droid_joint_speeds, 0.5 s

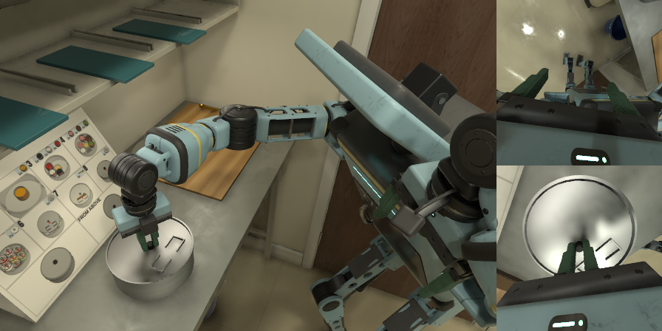R joints 123 9 -84 47 88 -97 112, 662 -108 944, 0 0 -100, -96 -28 0, 15. L joints 144 50 -53 115 -43 115 -93, 309 218 1206, 0 -21 -98, -2 -98 21, 110. Torso joints 364. Base. Camera 619 430 1582, -26 -74 -63, -95 30 4

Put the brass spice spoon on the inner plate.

[0.02, 0.00, 0.01, 0.00, 0.00, -0.03, 0.00, 0.73, 0.00, 0.00, 0.00, 0.00, 0.00, 0.00, 0.00, 0.00, 0.000, 0.000, 0.000, 0.000]
